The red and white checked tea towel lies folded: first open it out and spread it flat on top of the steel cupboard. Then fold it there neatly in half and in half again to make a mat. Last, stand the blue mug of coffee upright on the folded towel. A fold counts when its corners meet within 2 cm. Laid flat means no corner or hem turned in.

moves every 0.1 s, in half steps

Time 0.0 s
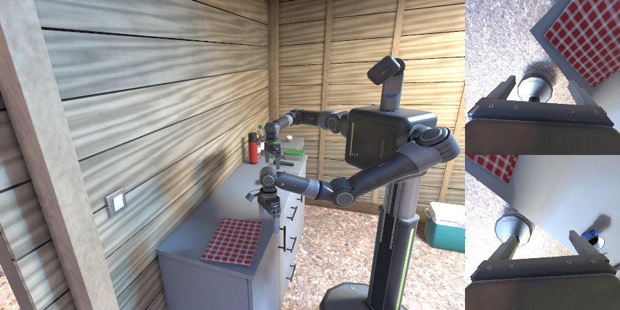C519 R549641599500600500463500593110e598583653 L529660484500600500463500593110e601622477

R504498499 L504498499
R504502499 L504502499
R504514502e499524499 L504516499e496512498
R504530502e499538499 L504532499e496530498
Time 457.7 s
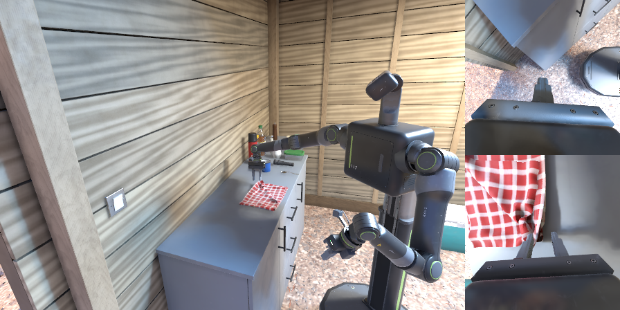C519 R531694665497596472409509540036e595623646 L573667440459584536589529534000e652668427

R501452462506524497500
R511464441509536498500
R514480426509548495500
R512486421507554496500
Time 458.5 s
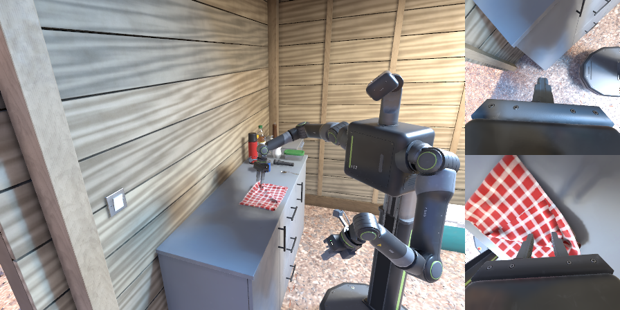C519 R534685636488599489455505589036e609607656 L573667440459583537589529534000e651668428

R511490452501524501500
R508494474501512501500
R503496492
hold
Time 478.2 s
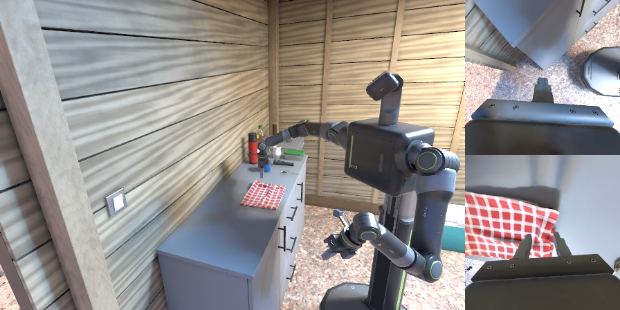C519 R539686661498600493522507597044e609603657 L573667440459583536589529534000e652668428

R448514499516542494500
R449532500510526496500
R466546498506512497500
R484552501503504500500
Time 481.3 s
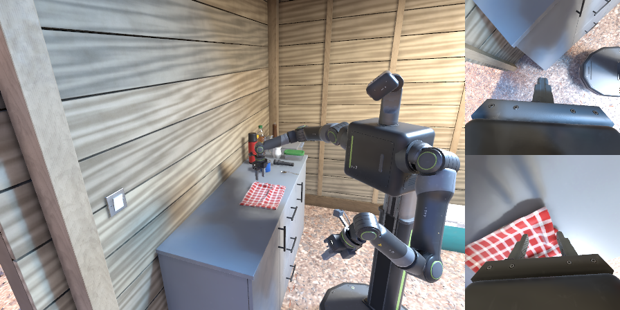C519 R537689662500600500569500572058e607611655 L573667440459583537589529534000e652668427

R524502473500560500500
R524504473500560500500
R525504474500560500500
R528504475499560501500
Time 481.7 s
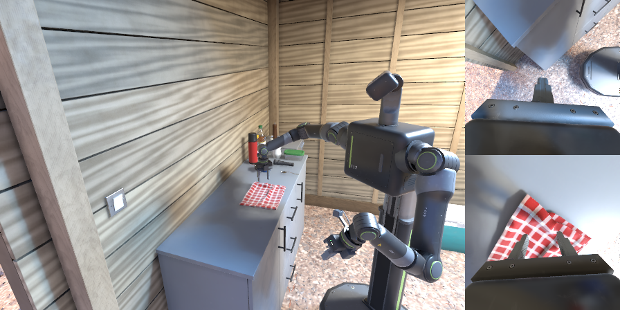C519 R542691656500600501594500534058e611607657 L573667440459583537589529534000e652668428

R528506475499560501500
R528508475500558500500
R530508473500558500500
R534510472500556500500
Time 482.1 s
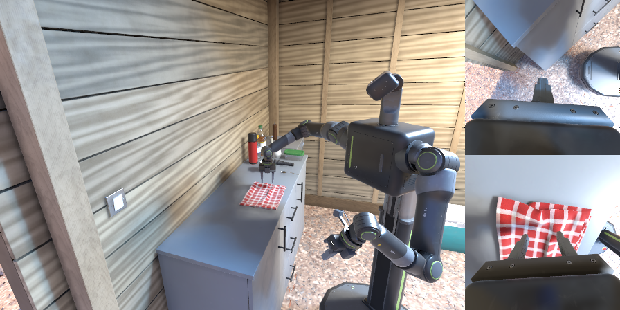C519 R549693649500600500599500483058e614605658 L573667440459583536589529534000e652668428

R534510472500548500500
R524506481500528500500
R509500492499510501500
hold
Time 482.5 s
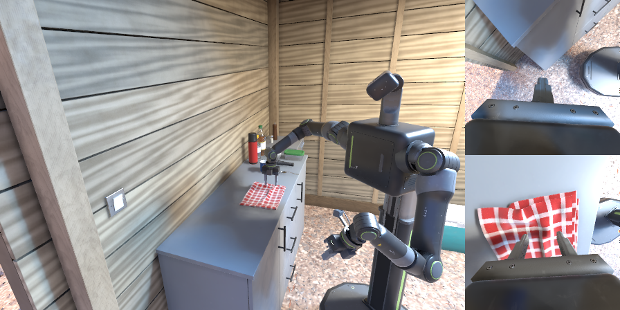C519 R553695645500600500592501460058e616603659 L573667440459583537589529534000e651668428

R503498500
R503500500499500499524
R509506498
R513514496
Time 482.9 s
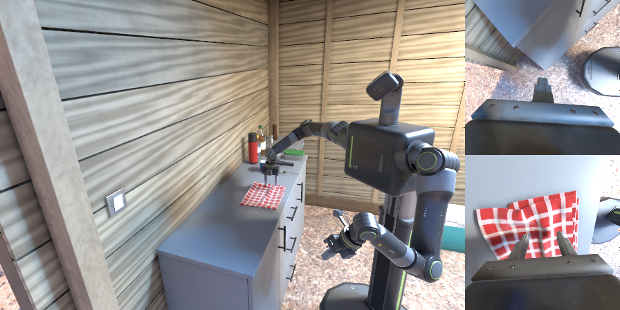C519 R553695646500600500592500460058e616604659 L573667440459583537589529534000e651668428

R514522495
R512524495
R507522496
R504518499
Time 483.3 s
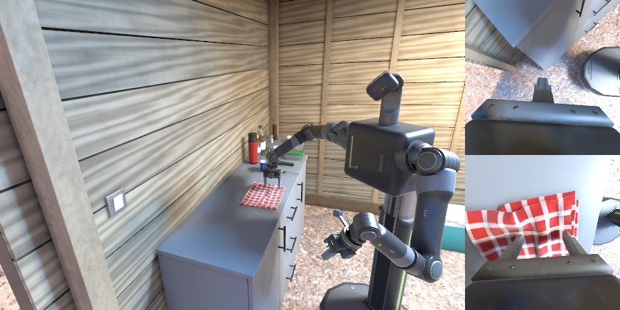C519 R555701645500600499592500460082e619611658 L573667440459583536589529534000e651668428

R504516499
R504512499
hold
R503502500
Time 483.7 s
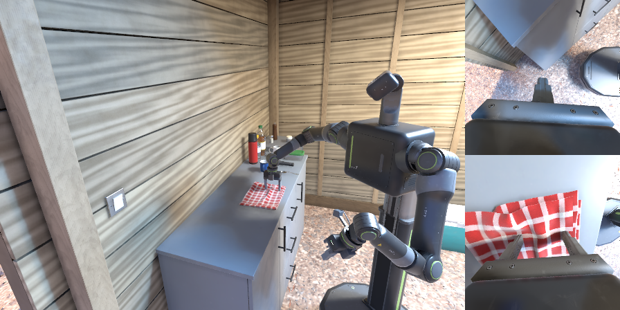C519 R556704645500600499592499460082e620615657 L573667440459583537589529534000e651668428

hold
hold
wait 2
R503502500500498500500
hold
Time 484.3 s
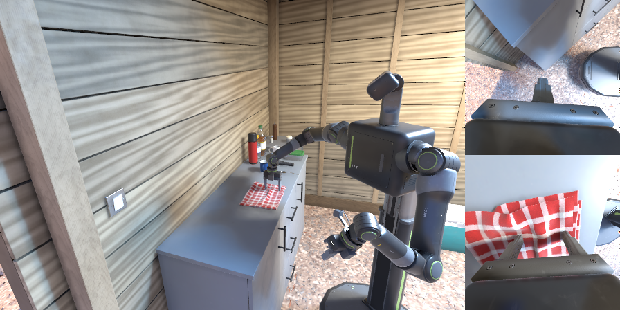C519 R556704645501600499592499461082e619615657 L573667440459583537589529534000e651668428

hold
R503502500500500500512
hold
hold
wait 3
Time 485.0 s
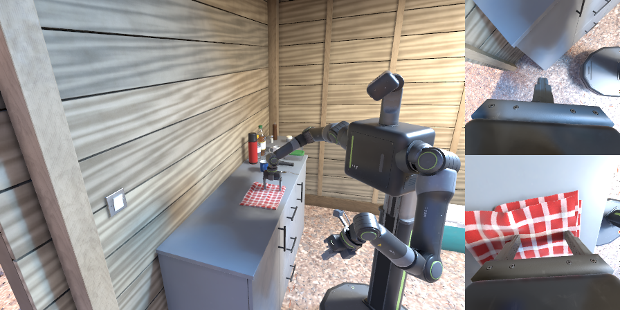C519 R555704645501600499592499461093e619615657 L573667440459583537589529534000e651668428

hold
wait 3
R504488499
R504474502
R510460508501498501500
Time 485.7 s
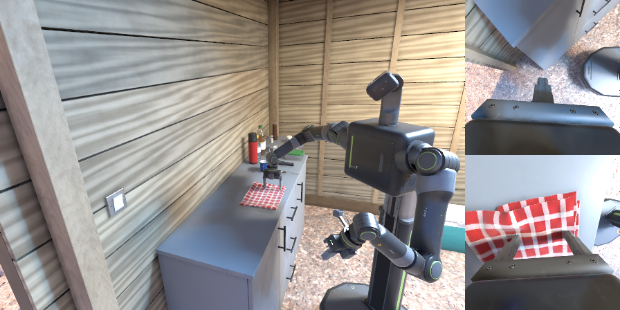C519 R556702645501600499592499461094e619611658 L573667440459583536589529534000e651668428

R518456516501496501500
R531460528500492500500
R540468542500490500500
R542476543500492500500
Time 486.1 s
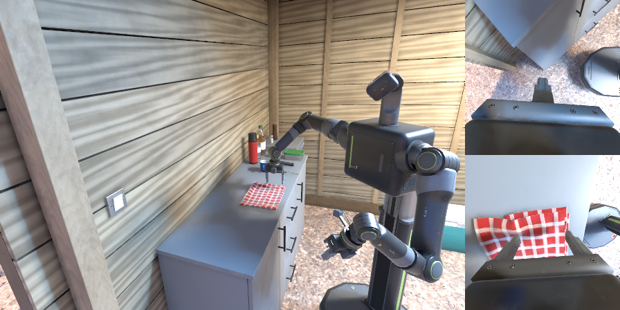C519 R561693651501600500594500466094e615589659 L573667440459583537589529534000e652668427

R534482537500494500500
R520488522
hold
hold
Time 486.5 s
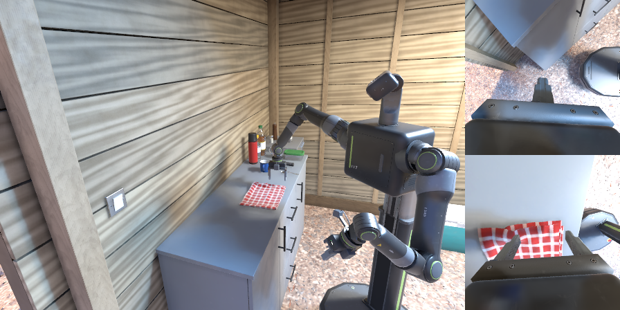C519 R565691657500600500595500469094e608577656 L573667440459583537589529535000e651668428

hold
hold
hold
R504494499
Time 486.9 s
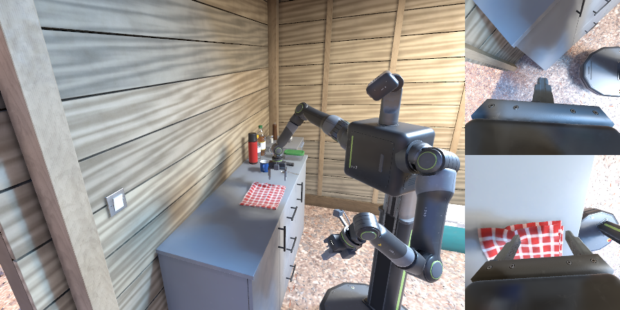C519 R566691657501600500595499469094e608577656 L573667440459583536589529534000e652668428

R506494497
hold
R504496499
hold
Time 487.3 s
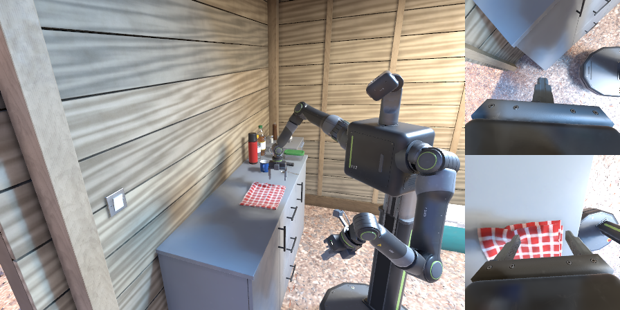C519 R566691657501600500595499469094e607575655 L573667440459583537589529534000e651668428

hold
R513504496500514500465
R522510494501530499500
R523512493504536499500
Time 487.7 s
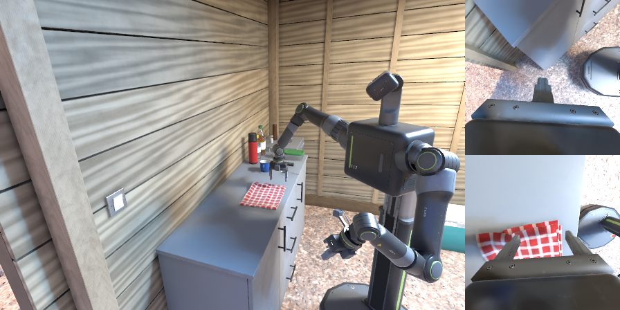C519 R568693656501600500591499458094e610578657 L573667440459583537589529534000e651668428

R519510494504536499500
R517512495501534499500
R517512495501534499500
R514514495503536500500
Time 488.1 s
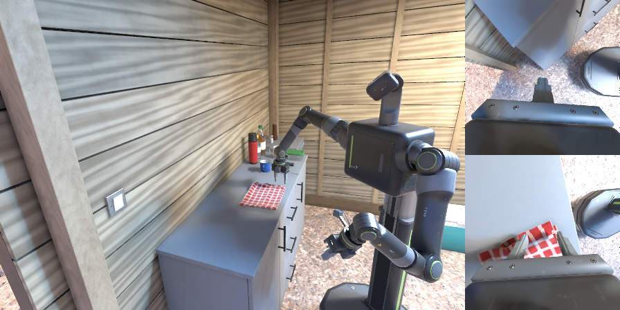C519 R571696655503600502576499435059e615584659 L573667440459583537589529534000e651668428

R514516495504534499500
R516518497501526499500
R513518496501518499500
R509512498
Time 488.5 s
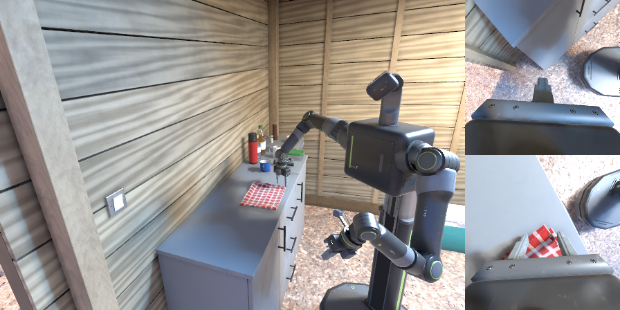C519 R574700654504600503561500421059e621592661 L573667440459583536589529534000e651668428

hold
hold
hold
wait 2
R500498500
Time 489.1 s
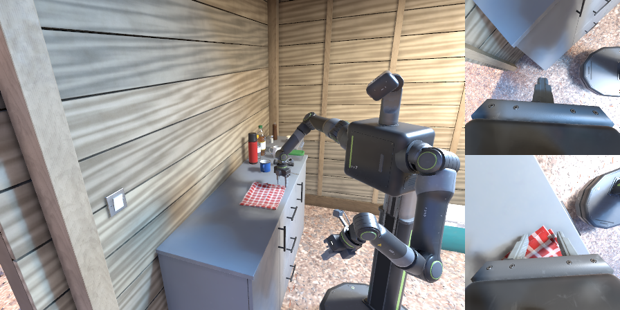C519 R574701654505600503560500420059e622594661 L573667440459583536589529534000e651668428

hold
hold
hold
R500506497
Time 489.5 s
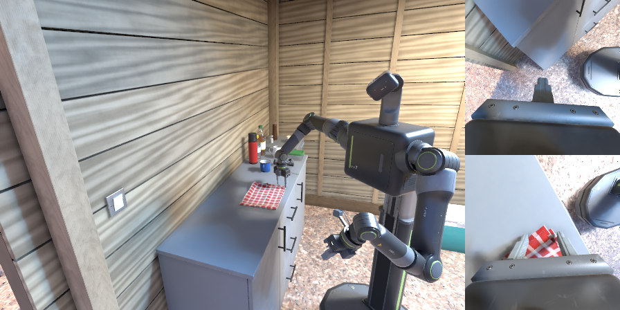C519 R574701654505600503560500420059e622594661 L573667440459583537589529534000e651668428

R497512497499502501500
R499514499
R501512499500500500500
hold
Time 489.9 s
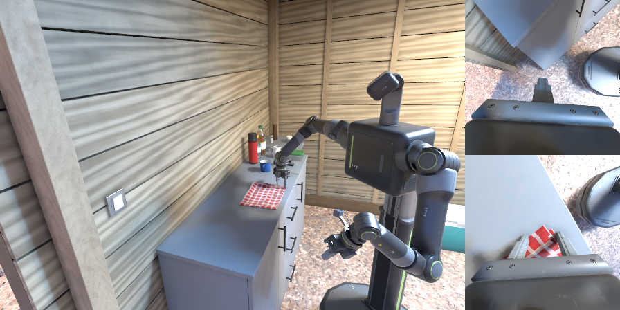C519 R573704654504600503560500420059e624600661 L573667440459583537589529534000e651668428

hold
hold
hold
R503498500
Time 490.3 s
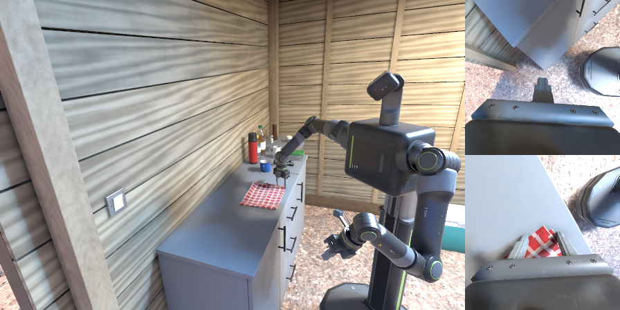C519 R573704654504600503560500420059e625600661 L573667440459583537589529534000e651668428

R503492500500500500500
R504494502
R506496503501500501500
R506500503
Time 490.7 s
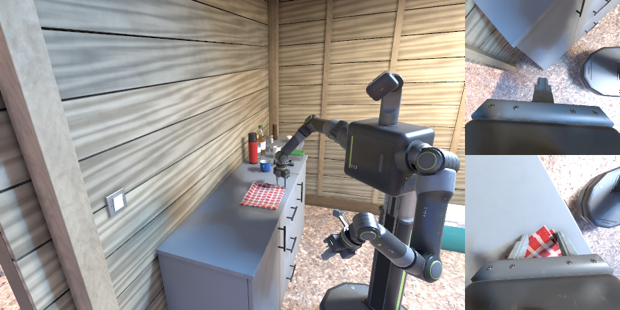C519 R573703655503600504560501420059e624598661 L573667440459583536589529534000e651668428

R504504499
R501504499
R503504500
hold
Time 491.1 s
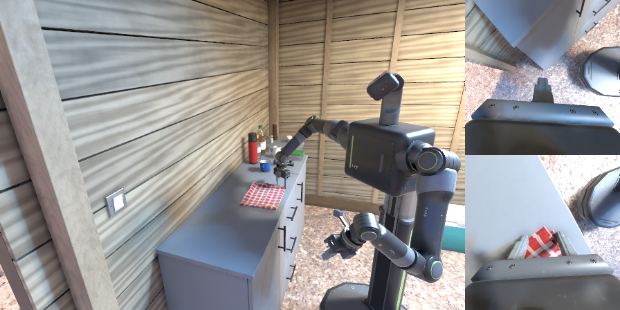C519 R573704655503600504560501420059e625599661 L573667440459583537589529534000e651668428

hold
hold
hold
R503502497500500500490
R504502496
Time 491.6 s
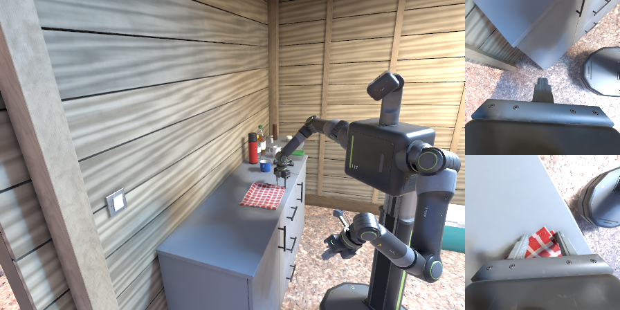C519 R573704655503600504560502420059e625599661 L573667440459583537589529534000e651668428

R506502495
R507502493
R509502495
hold
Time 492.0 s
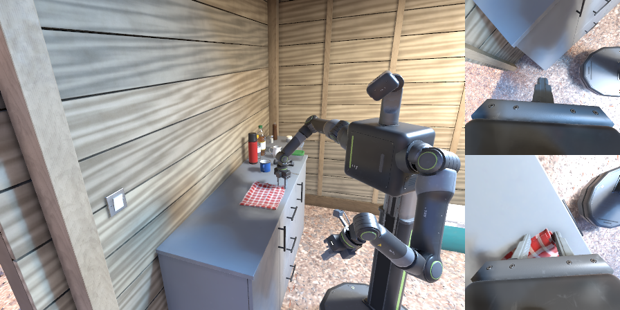C519 R574704654502600504560502420049e625599661 L573667440459583537589529534000e651668428

R506502497
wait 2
R506496497
R506490495
R504492496
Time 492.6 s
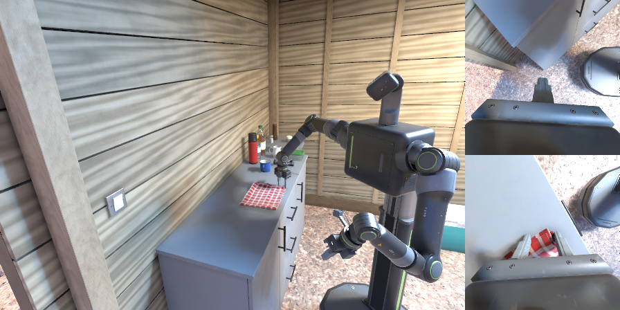C519 R574703653503600504560502420049e624597661 L573667440459583536589529534000e651668428

hold
hold
hold
R503496500500500500540
R501498499500500500540
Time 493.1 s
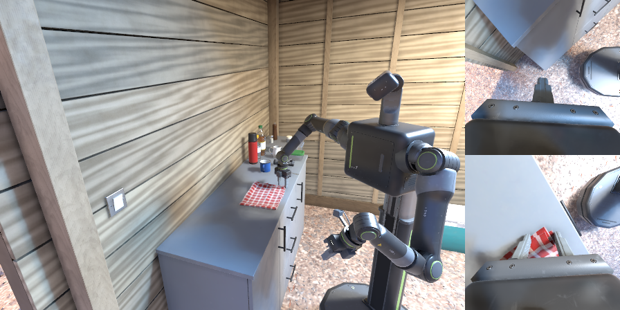C519 R574703653503600504560501420049e624596661 L573667440459583536589529534000e651668428

R501498499500500500540
R503498500500500500540
R504498499500500500540
R504498499500500500540
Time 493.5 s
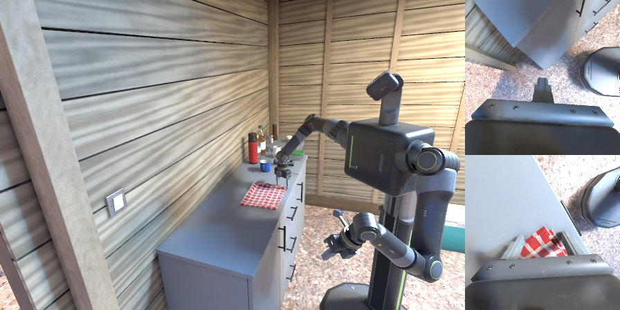C519 R574703653503600504560501420077e624596661 L573667440459583536589529534000e651668428

hold
hold
hold
hold
R501496499
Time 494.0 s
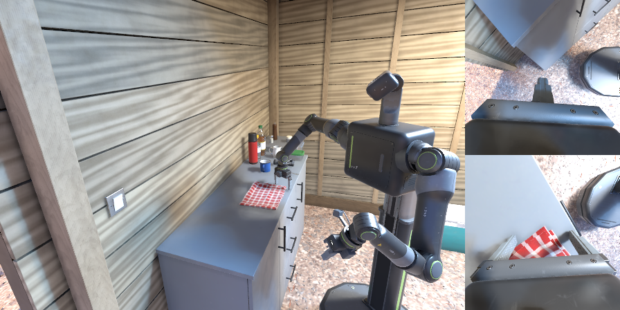C519 R574703653503600504560501420110e624596661 L573667440459583536589529534000e651668428

R501488499
R501480499
R497476500500492500500
R496474501499484501500
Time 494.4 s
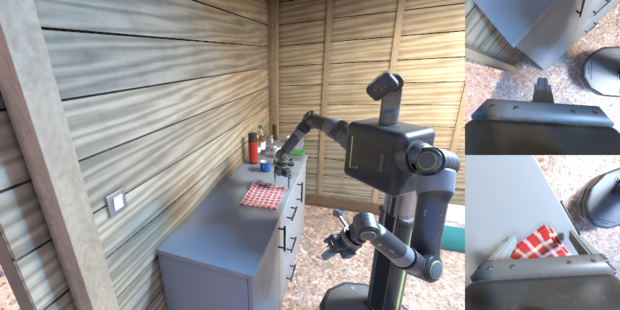C519 R574700654503600504562501421110e620590660 L573667440459583537589529534000e651668428

R491476502497476503500
R488478505496470501500
R487480506496468501500
R486484505497470503500
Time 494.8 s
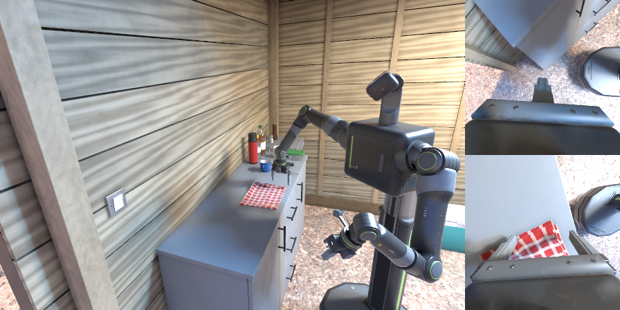C519 R571695655501600502577500436110e614581658 L573667440459583536589529534000e651668428

R484482506497470503500
R481480506497472503500
R489486502499482501500
hold
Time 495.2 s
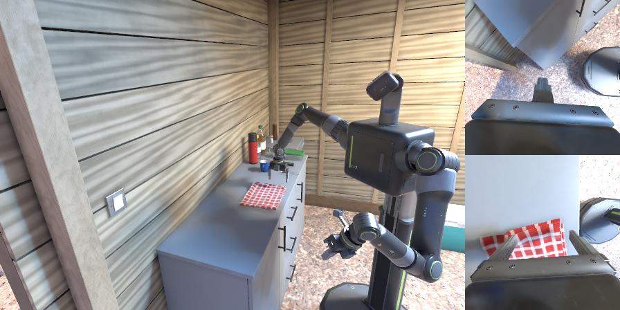C519 R567692656500600500588500452110e609577657 L573667440459583537589529534000e651668428

R503496500
hold
R506496497500496500480
R509498483500474500500
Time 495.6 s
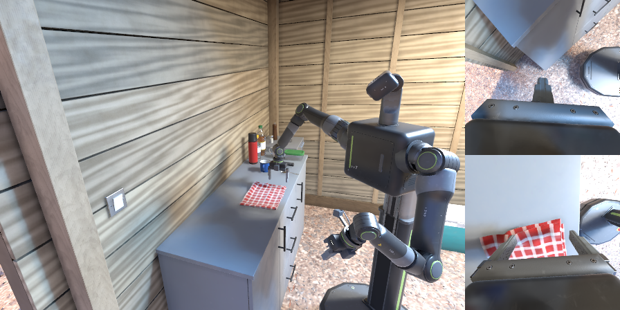C519 R567692656500600500589500454110e609577657 L573667440459583536589529534000e651668428

R514500471499450499500
R513502470497440497500
R513500472497440497500
R513500475499440499500
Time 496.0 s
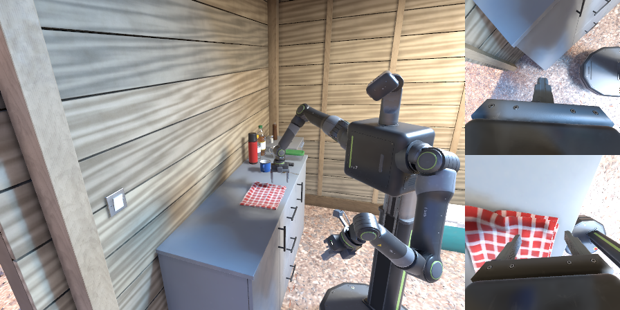C519 R569693650502600499600498495090e610579657 L573667440459583537589529534000e651668428

R511500479499438499500
R510500478496438498500
R511502479496440498500
R512504478496440498500
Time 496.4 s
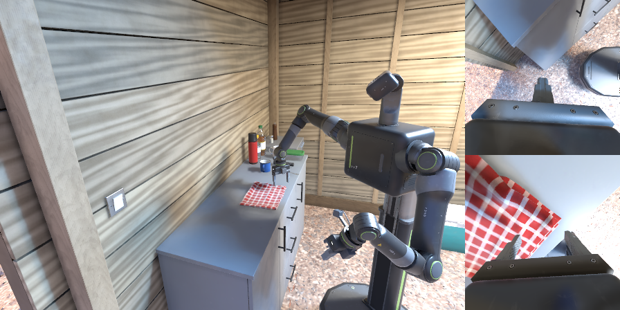C519 R571694645504600498591497542090e613582658 L573667440459583536589529534000e651668428

R512504478496440498500
R512506481496440498500
R512510478496440498500
R514514477496440498500
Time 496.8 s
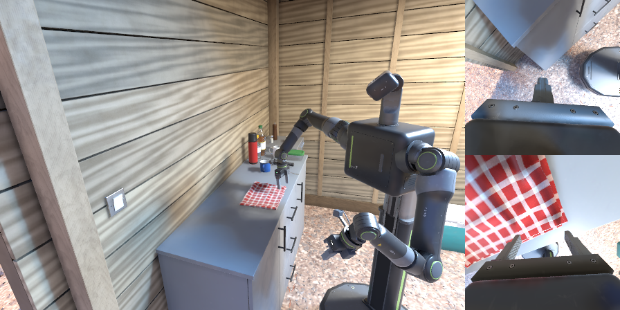C519 R573696640507600497562498578090e617589660 L573667440459583537589529534000e651668428

R515518478494446500500
R517518480497468500500
R515516484500490500500
R509510492500498500500
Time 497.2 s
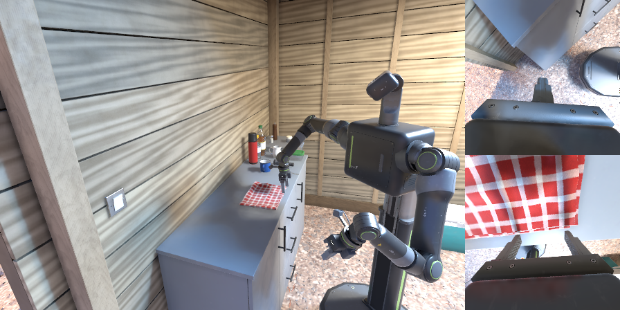C519 R576701636508600497539500592090e623599660 L573667440459583536589529534000e651668428

R504502496
hold
hold
R501504501499502501500
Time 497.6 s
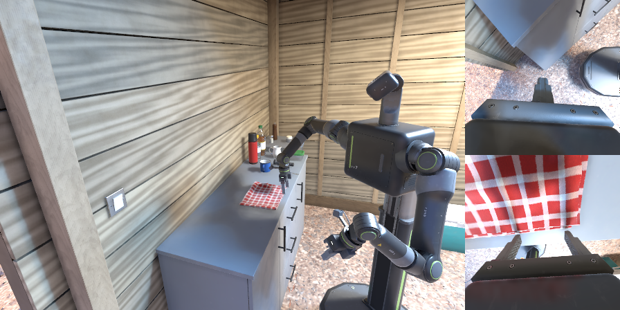C519 R576701636508600497539500592090e624600660 L573667440459583536589529534000e651668428

R499512501
R499514501499502501500
R500510500
hold
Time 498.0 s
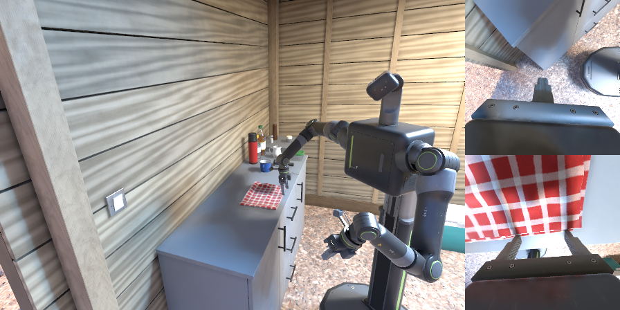C519 R575704636507600495540501591090e626605660 L573667440459583537589529534000e651668428

R503502497
hold
R503502500
R503502500
R503502500500500500514
R501502499
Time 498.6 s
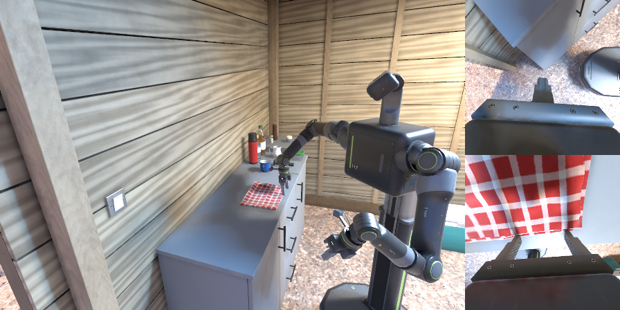C519 R575704636507600496540501592090e626605660 L573667440459583537589529534000e651668428

R500502494
R499502493
R499502493
R502502496
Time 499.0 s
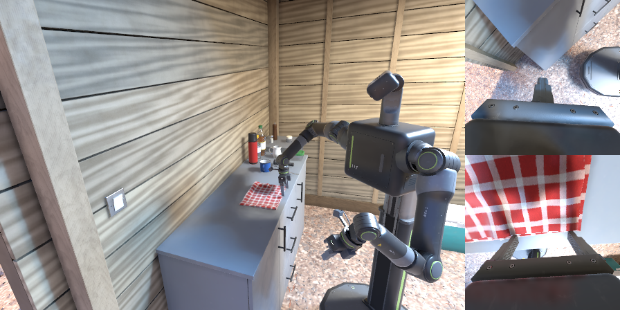C519 R575704635507600496540501592103e626606660 L573667440459583537589529534000e651668428

hold
hold
R504492499
R506482497
